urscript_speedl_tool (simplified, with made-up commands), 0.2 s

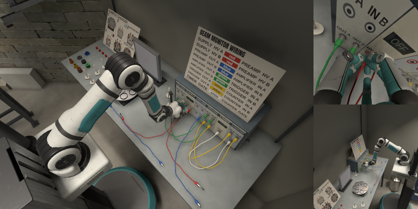R 96 981 645, 60 59 54, 50 25 -83, 11, tips 0 -13 144, 9 -3 143, 7 10 143, -5 15 145, -13 -9 145. Base. Camera 1064, -6 82 56, 100 7 0

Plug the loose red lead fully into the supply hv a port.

speedl(in_tool([0.001, 0.004, -0.007, 0.18, 0.59, -0.01]), a=5)
rq_move(198)
set_thumb([0.000, -0.037, 0.012])
set_index([0.051, -0.018, 0.017])
set_middle([0.034, 0.039, 0.017])
set_ring([-0.032, 0.044, 0.016])
set_little([-0.053, -0.021, 0.017])
set_base([0.000, 0.000, 0.00])
